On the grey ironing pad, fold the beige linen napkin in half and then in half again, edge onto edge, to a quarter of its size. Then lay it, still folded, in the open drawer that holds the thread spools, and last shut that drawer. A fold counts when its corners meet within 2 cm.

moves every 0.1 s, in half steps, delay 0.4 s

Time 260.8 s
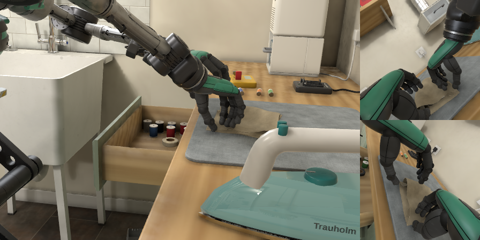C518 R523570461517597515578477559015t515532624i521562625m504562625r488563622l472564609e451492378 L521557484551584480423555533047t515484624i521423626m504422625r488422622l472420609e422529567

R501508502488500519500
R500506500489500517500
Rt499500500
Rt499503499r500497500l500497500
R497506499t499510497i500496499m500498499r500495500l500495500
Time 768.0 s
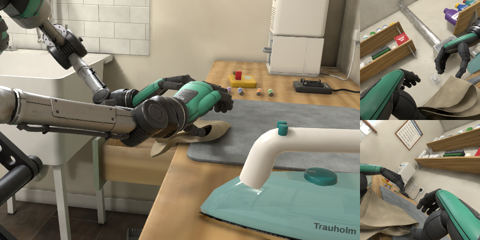C518 R514560440542565564537424553041t515519624i521575625m504575625r488575622l472577609e427521343 L507565469585539465464592516088t515505624i521401626m504402625r488401622l473405607e414546559

R510506515
R506504511
R501500504
hold
hold
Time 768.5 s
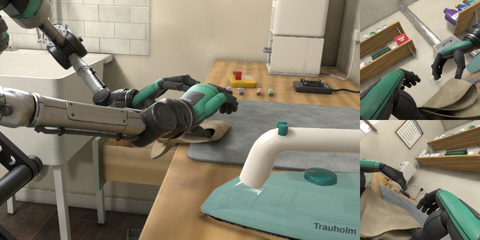C518 R517562445542565564537424553041t515519624i521575625m504575625r488575622l472577609e431524348 L507565469585539465464592516088t515505624i521401626m504402625r488401622l473405607e414546559

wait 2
L502514499501500502500
L502528499502500506500
L502538499503500507500
L503540501503500507500
L499538509503506507500
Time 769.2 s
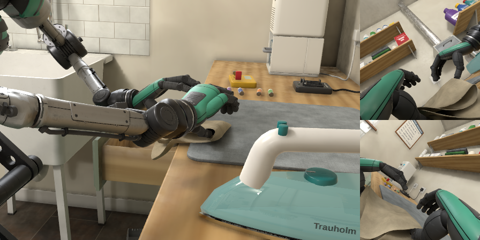C518 R518562446542565564537424553041t515519624i521575625m504575625r488575622l472577609e431524349 L507565469585539465464592516088t515505624i521401626m504402625r488401622l473405607e414546559

L493530520504512509500
L486518531505520507500
L481506535504526505500
L478498538503528503500
L475496537501528504500
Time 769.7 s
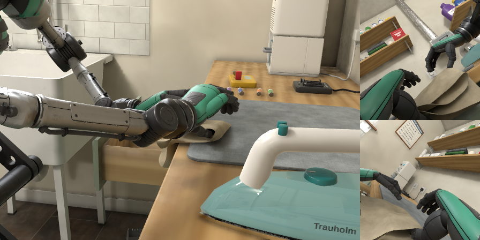C518 R518562446542565564537424553041t515519624i521575625m504575625r488575622l472577609e431524349 L507574469582545465459589519088t515505624i521401626m504402625r488401622l473405607e414548558

L475494535501528502500
L475494535501528502500
L475494535503530501500
L479494536503532501500
L489496538501534502500
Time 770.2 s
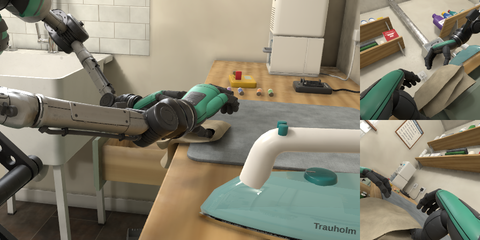C518 R518562446542565564537424553041t515519624i521575625m504575625r488575622l472577609e431524349 L502576478571550451460587530088t515505624i521401626m504402625r488401622l473405607e414534568

L501496542499534503500
R500500500 L509496546500536500500
L508498544500536500500
L508498540501532502500
L506498534501528502500
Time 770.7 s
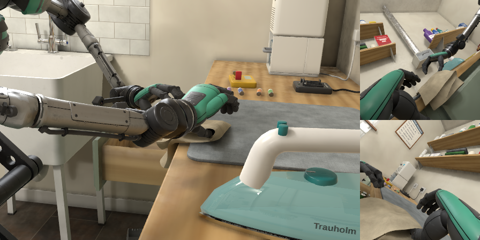C518 R518562446542565564537424553041t515519624i521575625m504575625r488575622l472577609e431524349 L496575487555552435469585542088t515505624i521401626m504402625r488401622l473405607e414521573

L503498520
L500500506500506500500
hold
hold
R504500500
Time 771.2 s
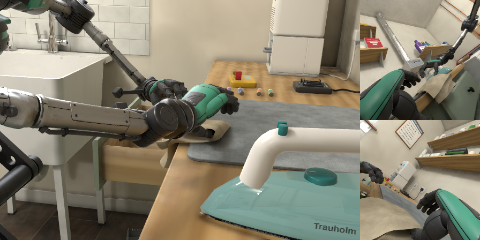C518 R518562446542565563537424553041t515519624i521575625m504575625r488575622l472577609e431524349 L497574498535553422481585549088t515505624i521401626m504402625r488401622l473405607e418521572

R510500503
R511498502
R511498500
R509500496
R511502496
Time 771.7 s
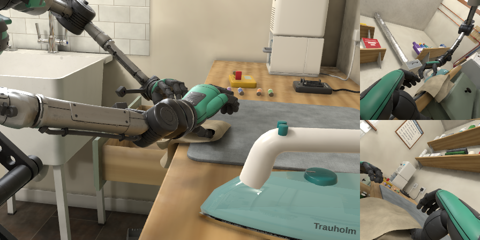C518 R518562446542565563537424553041t515519624i521575625m504575625r488575622l472577609e432524349 L497574499533553421482585550088t515505624i521401626m504402625r488401622l473405607e419521571

R511500496
R511498496
R506498498
hold
hold
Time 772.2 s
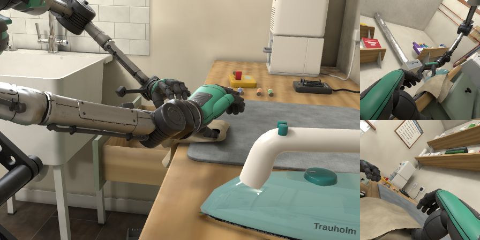C518 R521563446542565564537424553041t515519624i521575625m504575625r488575622l472577609e433523351 L497574498533553421482585550088t515505624i521401626m504402625r488401622l473405607e419521571

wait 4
R499500498t500504500i500498500m500497500r500496500l500498500
R499502496t500505500i500496500m500495500r500495500l500496500
R497502497t500505500m500495500r500495500l500496500
R497502497t499504500i500496500m500495500r500495500l500496500
R497502497t499503500i500496500m500495500r500495500l500495500
